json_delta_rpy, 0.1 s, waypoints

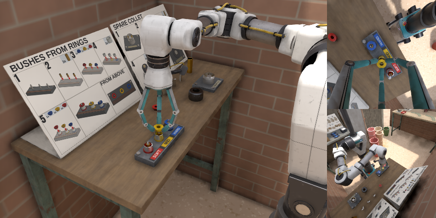R 437 66 69, 0 0 -100, -57 82 0, 26, tips 0 -19 199, 16 10 200, -17 10 200. Base. Camera 16 610 573, 50 -68 -54, -80 -60 0

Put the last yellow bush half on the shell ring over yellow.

{"arm": {"position": {"x": -0.9, "y": 0.1, "z": -5.8}, "rotation": {"roll": 0.1, "pitch": 0.0, "yaw": -0.9}, "grip": 0.06, "thumb": {"thumb_x": 0.0, "thumb_y": 4.5, "thumb_z": -1.3}, "index": {"index_x": -6.3, "index_y": -3.7, "index_z": -1.8}, "middle": {"middle_x": 6.3, "middle_y": -3.5, "middle_z": -1.9}}, "base": {"forward": -0.1, "left": 0.1, "turn_left": 0.0}}
